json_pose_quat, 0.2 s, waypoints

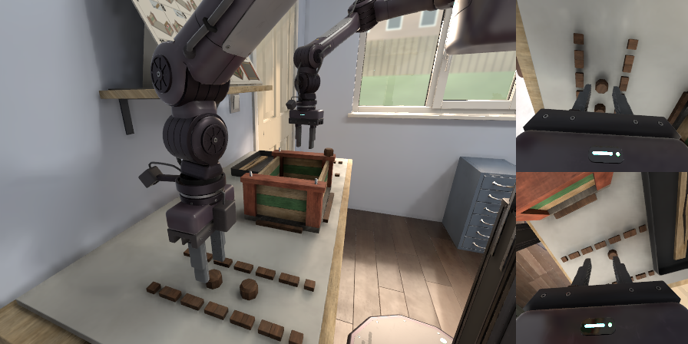R 485 -124 117, -1 0 -100, 98 -21 -1, 40. L 468 458 52, 0 0 -100, 9 -100 0, 40. Camera 251 702 323, 43 -83 -34, -89 -45 -3
{"right": {"position": [0.485, -0.124, 0.117], "rotation": [0.003, -0.778, -0.628, 0.001], "gripper": 0.040}, "left": {"position": [0.468, 0.458, 0.052], "rotation": [0.002, -0.999, -0.044, 0.001], "gripper": 0.040}}

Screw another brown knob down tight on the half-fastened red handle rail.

{"right": {"position": [0.496, -0.138, 0.104], "rotation": [-0.001, -0.731, -0.683, 0.000]}, "left": {"position": [0.468, 0.458, 0.051], "rotation": [0.003, -0.999, -0.044, 0.001]}}
